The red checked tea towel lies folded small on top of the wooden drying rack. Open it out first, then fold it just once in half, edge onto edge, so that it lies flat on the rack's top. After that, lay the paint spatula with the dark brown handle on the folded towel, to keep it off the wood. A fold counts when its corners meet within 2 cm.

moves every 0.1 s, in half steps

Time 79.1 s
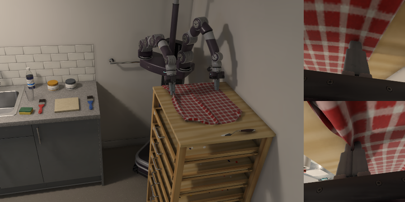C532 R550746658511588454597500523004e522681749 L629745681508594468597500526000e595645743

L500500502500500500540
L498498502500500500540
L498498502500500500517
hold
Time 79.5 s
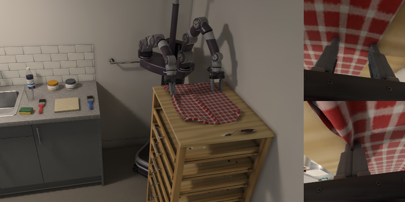C532 R550746658511588454597500523004e522681749 L629745681508595468597500526054e595645743

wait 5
L498498500
hold
L498498500
hold
hold
hold
L498500502
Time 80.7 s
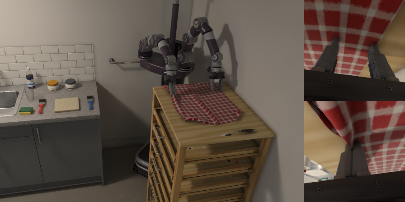C532 R550746658511588454597500523004e522681749 L629746681508595468597500526054e595645742

L498502500
L498502500
L498502500
hold
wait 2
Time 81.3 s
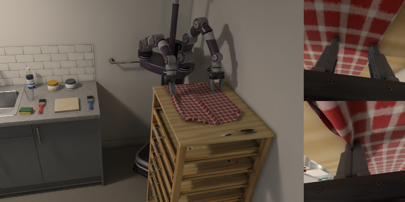C532 R550746658511588454597500523004e522682749 L629746681508594468597500526054e596645742

L498502502500500500460
L498502500500500500490
L498502500500500500490
L498502502500500500490
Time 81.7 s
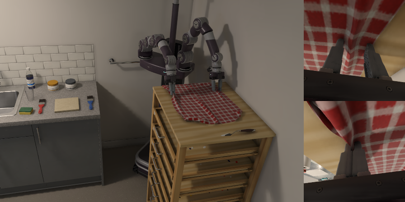C532 R550746658511588454597500523004e522682749 L629746681509594468597500526024e596645742

L498502502500500500490
L498502502500500500493
L498502502500500502490
L498502502502500502490
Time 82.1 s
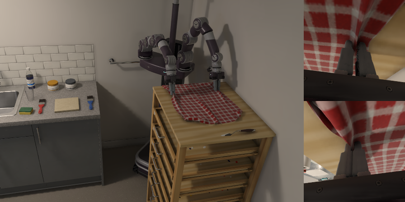C532 R550746658511588454597500523004e522682749 L629746681508594468597500526014e596645742

L498504502502500500494
L498502502500500500493
hold
L500502502500500500495
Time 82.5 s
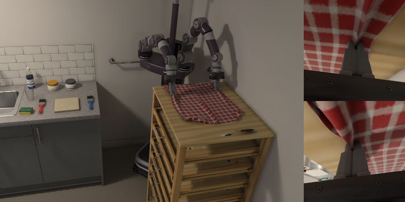C532 R550746658511588454597500523004e522682749 L629746681508595469597500526003e596645742

hold
hold
hold
hold
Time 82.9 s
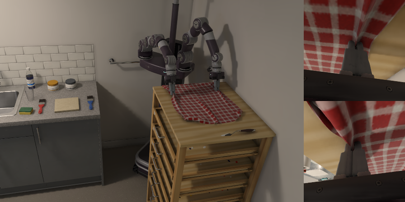C532 R550746658511588454597500523004e522682749 L629746681508595469597500526002e596645742

hold
hold
R497500504 L498500502
R497480506 L498478502498498500500
R497454508498500500500 L498450502496496499500
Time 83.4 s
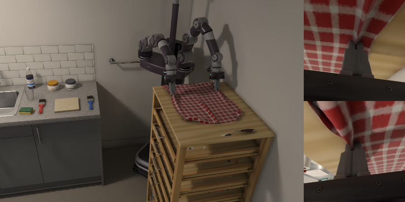C532 R550746658511588454597500523004e522681749 L629746680508595469597500526002e595645743

R496430512494500499495 L497430504496496499500
R496420518494502499500 L495420505494498497500
R498416518494502499500 L496416503494498497500
R498418514496500499500 L496418501494498499500
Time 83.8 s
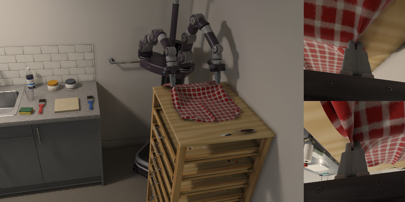C532 R550728660511586450598500522002e520672754 L629728680511593465596499528002e589641751

R494422511494500501500 L494420499494498499500
R490418511492502499500 L490418497492498499500
R482416514490502499500 L482416498488502498500
R472412516488504498500 L472412498486504498500
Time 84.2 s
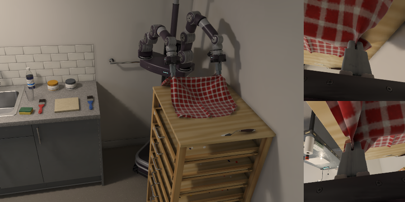C532 R548711662511583445598501521002e518665759 L627711679512590459596500529002e584639759

R463410519484506498500 L464408499484506498500
R457410519482506498500 L458410498482508498500
R453410518482506500500 L456412496480508497500
R453412516482508500500 L454414494478508497500
